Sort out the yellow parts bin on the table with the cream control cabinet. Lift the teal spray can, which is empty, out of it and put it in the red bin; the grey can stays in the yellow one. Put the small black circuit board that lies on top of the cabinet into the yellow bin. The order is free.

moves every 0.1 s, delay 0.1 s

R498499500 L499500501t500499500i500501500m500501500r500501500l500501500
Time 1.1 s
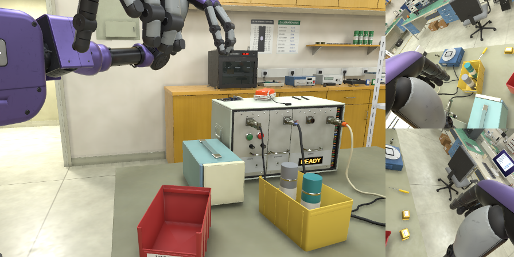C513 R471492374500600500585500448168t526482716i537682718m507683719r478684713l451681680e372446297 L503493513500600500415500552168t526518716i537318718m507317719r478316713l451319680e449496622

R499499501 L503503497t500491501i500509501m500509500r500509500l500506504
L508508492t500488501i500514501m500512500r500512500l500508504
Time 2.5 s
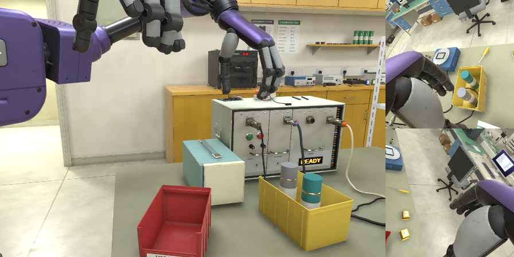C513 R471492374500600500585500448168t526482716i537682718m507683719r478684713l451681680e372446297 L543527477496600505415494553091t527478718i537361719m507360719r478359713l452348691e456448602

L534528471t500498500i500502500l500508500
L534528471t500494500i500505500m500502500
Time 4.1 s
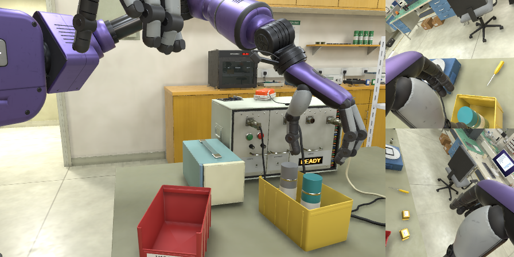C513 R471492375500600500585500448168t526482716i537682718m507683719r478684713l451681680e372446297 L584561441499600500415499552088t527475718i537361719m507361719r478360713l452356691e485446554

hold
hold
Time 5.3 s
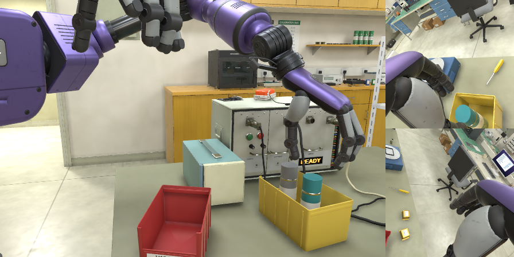C513 R471492375500600500585500448168t526482716i537682718m507683719r478684713l451681680e372446297 L584568441500600500415499552088t527475718i537361719m507361719r478360713l452356691e486448553

L498529501
L498526501
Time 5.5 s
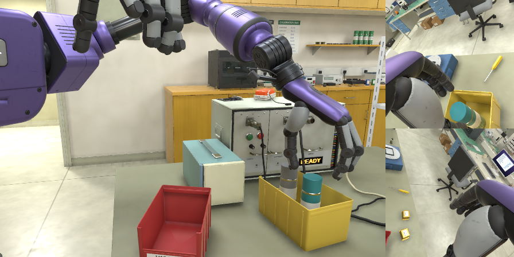C513 R471492374500600500585500448168t526482716i537682718m507683719r478684713l451681680e372446297 L584575441499600500415499552088t527475718i537361719m507361719r478360713l452356691e488450552

L498522501e512519485
L498519501
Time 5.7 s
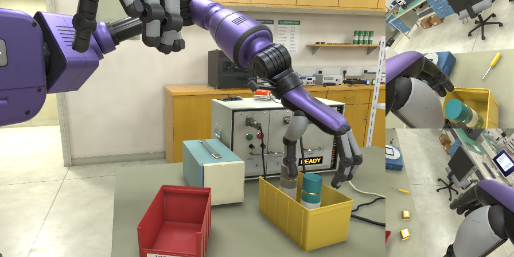C513 R471492374500600500585500448168t526482716i537682718m507683719r478684713l451681680e372446297 L584581441499600501415499552088t527475718i537361719m507361719r478360713l452356691e489452551

L498514501
L498510501
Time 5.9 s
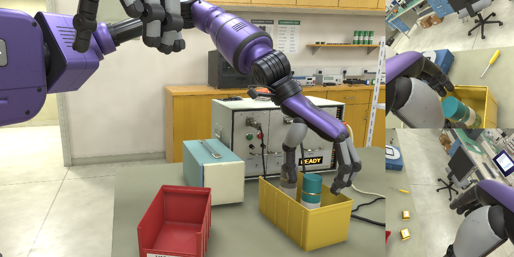C513 R471492375500600500585500448168t526482716i537682718m507683719r478684713l451681680e372446297 L584584441499600500415499552088t527475718i537361719m507361719r478360713l452356691e490454550

L498504501
hold
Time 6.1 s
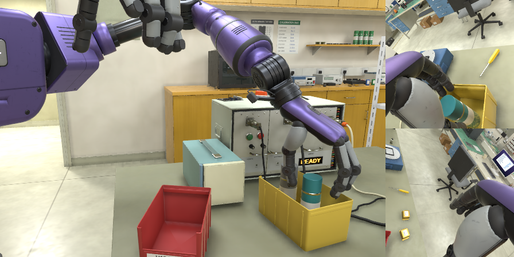C513 R471492374500600500585500448168t526482716i537682718m507683719r478684713l451681680e372446297 L584586441500600500415500552088t527475718i537361719m507361719r478360713l452356691e490454550

hold
hold
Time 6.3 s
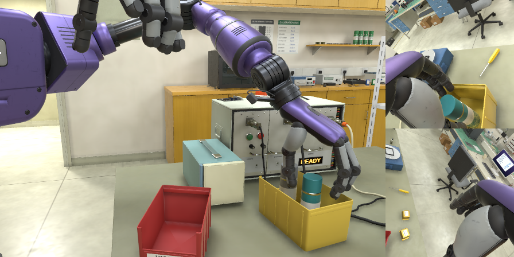C513 R471492375500600500585500448168t526482716i537682718m507683719r478684713l451681680e372446297 L584586441500600500415500552088t527475718i537361719m507361719r478360713l452356691e490454550

hold
hold
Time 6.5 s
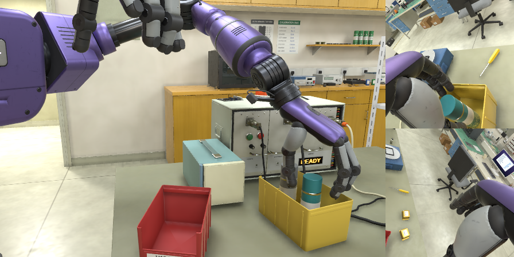C513 R471492374500600500585500448168t526482716i537682718m507683719r478684713l451681680e372446297 L584586441500600500415500552088t527475718i537361719m507361719r478360713l452356691e490454550

L498498501
hold
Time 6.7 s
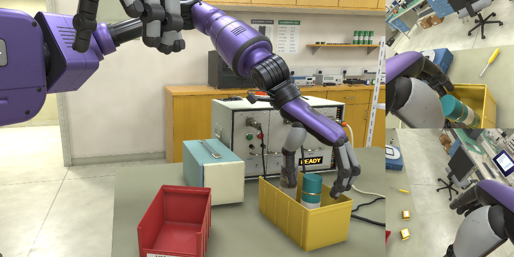C513 R471492375500600500585500448168t526482716i537682718m507683719r478684713l451681680e372446297 L584586441500600500415500552088t527475718i537361719m507361719r478360713l452356691e490454550

hold
hold
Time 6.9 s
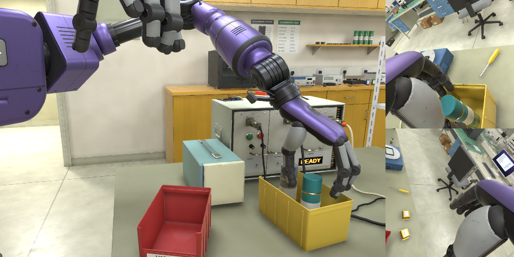C513 R471492374500600500585500448168t526482716i537682718m507683719r478684713l451681680e372446297 L584585441500600500415500552088t527475718i537361719m507361719r478360713l452356691e490454550

Lt500496500i500504500m500504500r500504500l500504500
Lt500488500i500512500m500512500r500512500l500512500
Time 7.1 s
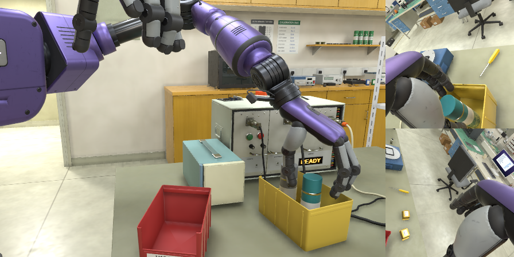C513 R471492375500600500585500448168t526482716i537682718m507683719r478684713l451681680e372446297 L584585441500600500415500552086t527474718i537362719m507361719r478361713l452357691e490454550

Li500512500m500512500r500512500l500512500
Lt500489500i500512500m500512500r500512500l500512500
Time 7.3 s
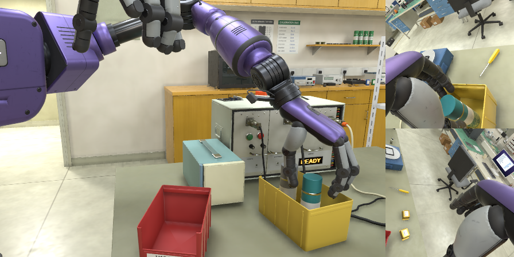C513 R471492374500600500585500448168t526482716i537682718m507683719r478684713l451681680e372446297 L584585441500600500415500552068t527465718i537371719m507371719r478370713l452367691e490454550

Lt500491500i500512500m500512500r500512500l500512500
Lt499491500i500512500m500512500r500512500l500512500
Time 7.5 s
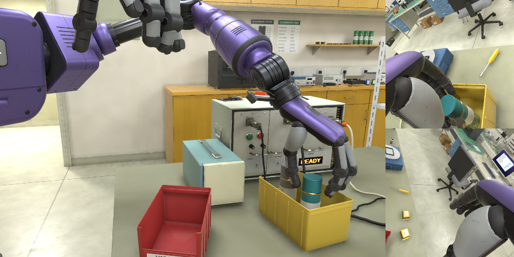C513 R471492375500600500585500448168t526482716i537682718m507683719r478684713l451681680e372446297 L584585441500600500415500552056t527460718i536378720m507377719r478377713l451373691e490454550

Lt499491500i500506500m500510500r500510500l500505500
Lt500504500i500506500r500505500l500505500
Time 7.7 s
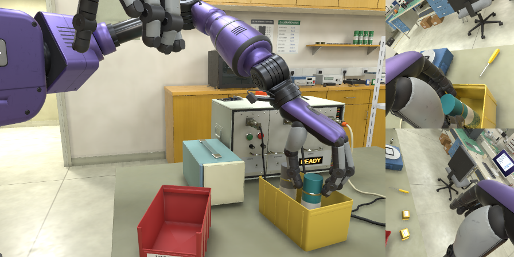C513 R471492375500600500585500448168t526482716i537682718m507683719r478684713l451681680e372446297 L584585441500600500415500552045t526456718i536384720m507385720r478384713l451380691e490454550

Lt500498499i500502499m500500499r500505500l500506500
Lt501487497i500507498m500502498
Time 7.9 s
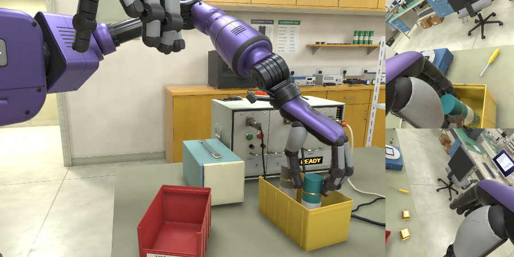C513 R471492375500600500585500448168t526482716i537682718m507683719r478684713l451681680e372446297 L584585441500600500415500552046t526459718i536387719m507386719r478387713l451383691e490454550

Lt502475494i500509497m500503498
Lt502477494i500511497m500505498
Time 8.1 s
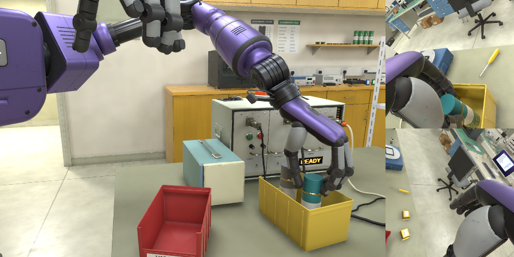C513 R471492375500600500585500448168t526482716i537682718m507683719r478684713l451681680e372446297 L584586441500600500415500552042t527454717i537386719m507385719r478389713l451386691e490454550

Lt502478495i499513497m500508498r500502500l501502500
Li499514497
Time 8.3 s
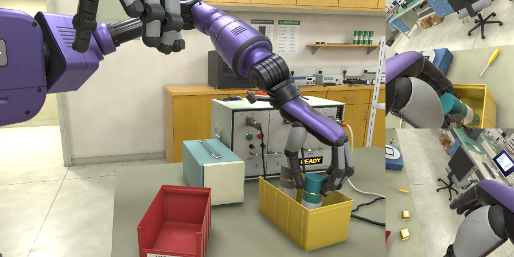C513 R471492375500600500585500448168t526482716i537682718m507683719r478684713l451681680e372446297 L584585441500600500415500552042t527453717i537386719m507385719r478390713l452386691e490454550

Lr500501500
Lt501479495
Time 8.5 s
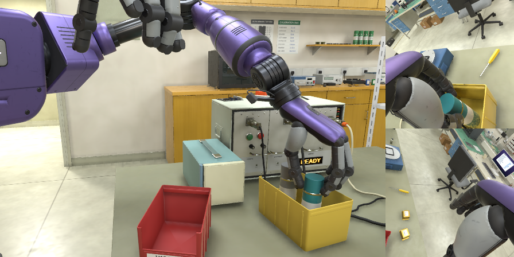C513 R471492375500600500585500448168t526482716i537682718m507683719r478684713l451681680e372446297 L584585441500600500415500552042t527453717i537386719m507385719r478391713l452387691e490454550

hold
L499497501
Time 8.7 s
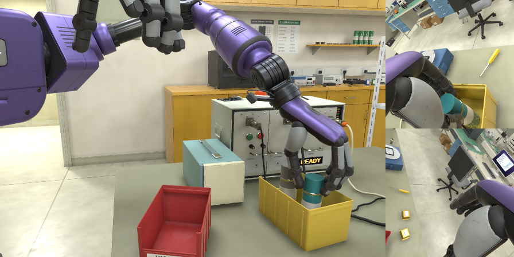C513 R471492375500600500585500448168t526482716i537682718m507683719r478684713l451681680e372446297 L584585441500600500415500552041t527453717i537386719m507385719r478391713l452387691e490454550

L498489501
L498479501
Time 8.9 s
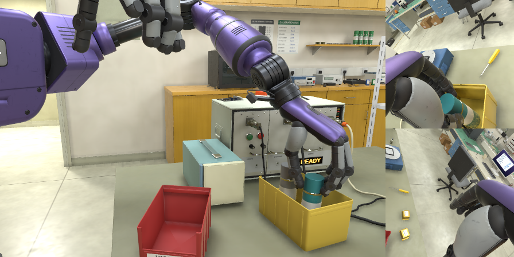C513 R471492374500600500585500448168t526482716i537682718m507683719r478684713l451681680e372446297 L584584441500600500415500552042t527453717i537386720m507385719r478391713l452387691e489454551

L498467501
L499460500
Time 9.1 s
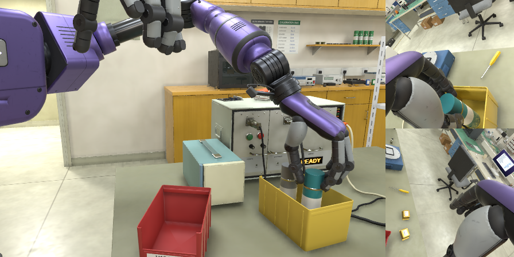C513 R471492375500600500585500448168t526482716i537682718m507683719r478684713l451681680e372446297 L584578441500600499415501552042t527453717i537386720m507385719r478391713l452387691e488451553

L499457500
L499456501
